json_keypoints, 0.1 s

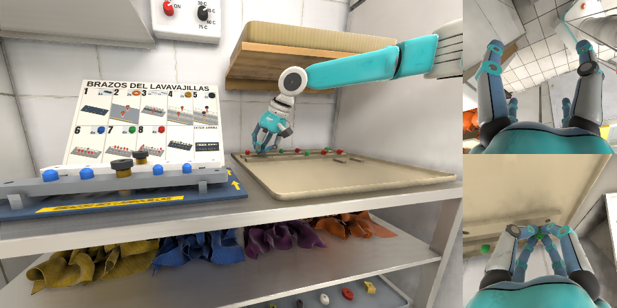R 518 -419 49, 46 4 -89, 82 37 44, 11, tips 0 -13 123, 12 0 123, 0 12 123, -13 0 123. L 295 340 126, -1 0 -100, 0 -100 0, 126, tips 0 73 123, 73 0 123, 0 -73 123, -73 0 123. Base. Head -34 12. Camera 154 -53 135, 81 -55 -20, -56 -83 0
{"right": {"points": [463.7, -423.4, 156.0, 505.5, -424.4, 42.4, 531.2, -412.7, 56.1], "thumb": [0.0, -12.7, 122.9], "index": [11.8, 0.0, 122.9], "middle": [0.0, 12.0, 123.4], "ring": [-13.0, 0.0, 123.2]}, "left": {"points": [295.8, 340.4, 246.4, 295.2, 267.4, 126.3, 295.2, 413.5, 126.4], "thumb": [0.0, 72.7, 123.1], "index": [72.8, 0.0, 123.1], "middle": [0.0, -72.8, 123.1], "ring": [-72.8, 0.0, 123.1]}, "base": [0.0, 0.0, 0.000], "head": [-0.599, 0.203]}

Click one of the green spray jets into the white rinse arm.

{"right": {"points": [453.9, -365.9, 161.1, 505.9, -375.1, 52.8, 522.0, -367.2, 61.7], "thumb": [0.0, -2.9, 117.6], "index": [-1.8, 0.0, 115.4], "middle": [0.0, -3.2, 115.0], "ring": [1.6, 0.0, 115.6]}, "left": {"points": [296.0, 340.6, 246.2, 295.4, 267.6, 126.2, 295.4, 413.7, 126.2]}, "base": [-0.1, 0.0, 0.000]}
